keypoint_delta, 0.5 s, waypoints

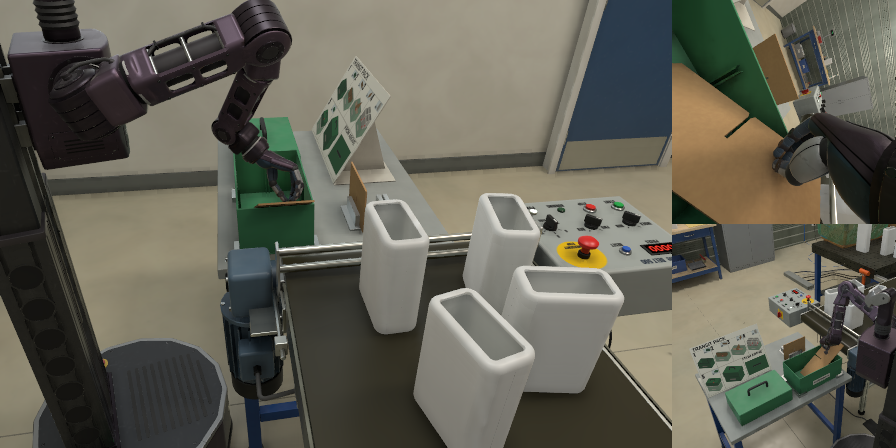R -91 574 992, 18 91 -37, 94 -5 33, 1, tips 13 34 103, 18 48 105, 3 47 104, -11 48 102, -23 52 92. Base. Camera 621, 2 54 84, 100 -3 0

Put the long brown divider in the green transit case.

R519499506441504479558497520t500462500i499527499m500528501r500527501l501523500 B500500500
